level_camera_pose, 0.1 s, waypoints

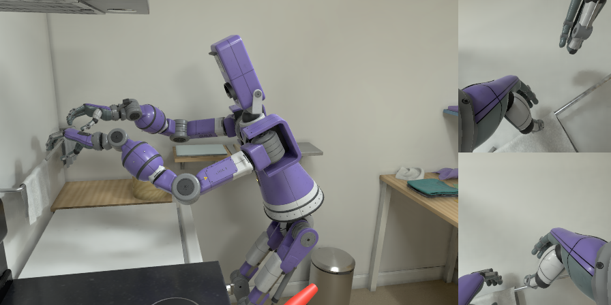R -564 318 1383, -47 46 -75, -85 -46 26, 48, tips 15 16 124, 21 78 126, 4 78 126, -12 79 122. L -585 390 1248, -76 65 -5, 65 76 4, 36, tips 15 -21 124, 21 -72 126, 4 -72 126, -12 -73 121. Base. Camera 724, 1 29 96, 100 -2 0
R359580596453546425415454526048t500500500i500500500m500500500r500500500 L354597562424565495565576504036t500500500i500500500m500500500r500500500 B500500500

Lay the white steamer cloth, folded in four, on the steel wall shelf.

R357580595452546425415454526047t500500501m500499500r500499500 L352598562424564494564576504035t501499500i500501500r500501501
